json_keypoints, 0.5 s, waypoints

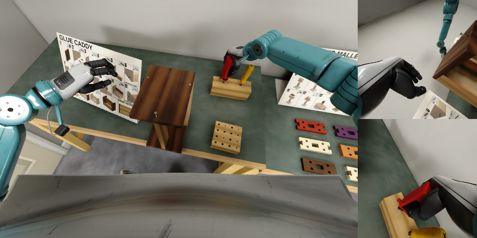R 628 -231 960, 0 0 -100, 96 30 0, 38, tips 16 20 124, 21 73 125, 4 72 125. L 423 207 1125, 63 -42 -65, -32 62 -72, 21, tips 15 -29 124, 21 -64 126, 4 -65 125. Base. Head 0 62. Camera 95 0 1479, 47 0 -88, 0 -100 0
{"right": {"points": [628.1, -230.7, 1079.6, 600.8, -239.6, 959.5, 655.8, -222.6, 959.6], "thumb": [15.6, 19.9, 124.2], "index": [20.7, 72.6, 125.0], "middle": [4.0, 72.3, 124.9]}, "left": {"points": [346.9, 257.9, 1202.9, 416.2, 219.9, 1110.3, 429.3, 194.6, 1139.5], "thumb": [15.2, -29.0, 124.3], "index": [21.0, -64.5, 125.5], "middle": [4.4, -65.0, 125.2]}, "base": [0.0, 0.0, 0.000], "head": [0.000, 1.084]}

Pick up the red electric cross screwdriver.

{"right": {"points": [626.8, -230.0, 1075.5, 606.5, -236.8, 955.5, 647.4, -224.1, 955.5], "thumb": [16.3, 29.5, 122.5], "index": [20.3, 65.1, 123.3], "middle": [4.1, 68.9, 124.0]}, "left": {"points": [346.6, 257.7, 1203.0, 415.8, 219.8, 1110.2, 429.1, 194.3, 1139.7], "thumb": [14.8, -28.3, 124.7], "index": [21.0, -64.4, 125.6], "middle": [4.5, -64.8, 125.2]}, "base": [0.0, 0.1, 0.000]}
